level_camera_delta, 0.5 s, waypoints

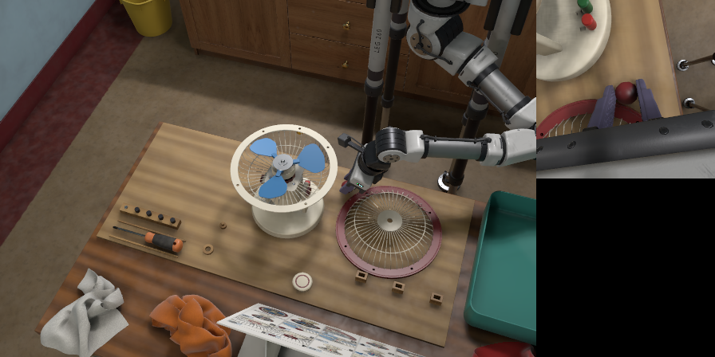R 101 1250 818, -40 91 15, 36 0 93, 30. Base. Camera 1297, -7 83 56, 100 8 0

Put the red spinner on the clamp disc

R516389473500500500470 B500500500
